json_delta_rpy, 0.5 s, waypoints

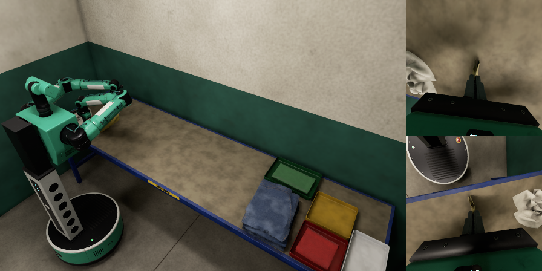R 367 152 170, 0 17 -99, 2 98 17, 3. L 673 147 170, 0 18 -98, -2 -98 -18, 3. Base. Camera -601 -1577 1470, 65 43 -63, 55 -84 0

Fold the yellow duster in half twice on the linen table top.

{"right": {"position": {"x": 0.7, "y": -25.3, "z": -24.2}, "rotation": {"roll": 3.9, "pitch": -0.8, "yaw": 0.0}, "grip": 0.03}, "left": {"position": {"x": -0.8, "y": -25.5, "z": -25.2}, "rotation": {"roll": 3.7, "pitch": -0.4, "yaw": 0.0}, "grip": 0.01}, "base": {"forward": 0.0, "left": 0.1, "turn_left": 0.0}}
